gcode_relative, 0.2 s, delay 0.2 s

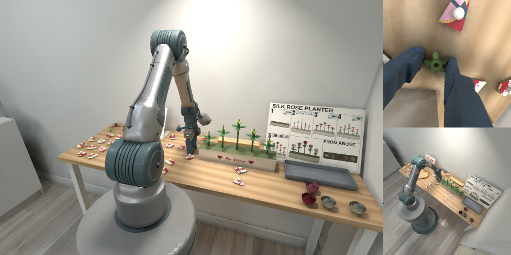R 591 -10 16, 17 -2 -99, 98 -12 17, 38. Base. Camera -380 -281 600, 87 25 -41, 27 -96 -2

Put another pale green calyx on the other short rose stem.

G91 G1 X-0.5 Y0.1 Z-0.2 A0.0 B0.0 C0.0 S37.7
